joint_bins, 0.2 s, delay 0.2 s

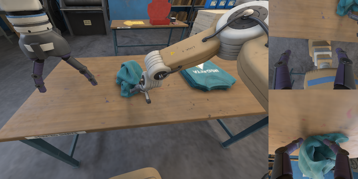R joints 116 11 -126 101 -53 -20 86, 537 -145 28, 59 2 -81, -3 100 0, 57, tips 0 -37 146, 0 37 147. L joints 146 3 -115 78 -84 55 -114, 389 127 250, 0 0 -100, 0 -100 0, 126, tips 0 75 146, 0 -74 147. Torso joints 379. Base. Head -13 43. Camera 116 -18 453, 71 -16 -69, -22 -98 0

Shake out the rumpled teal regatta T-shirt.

128 128 128 128 128 128 128 86 128 130 128 128 126 128 128 128 128 128 128 128 128 255 128 128 128 128 128 128 128 128 128 128 128 128
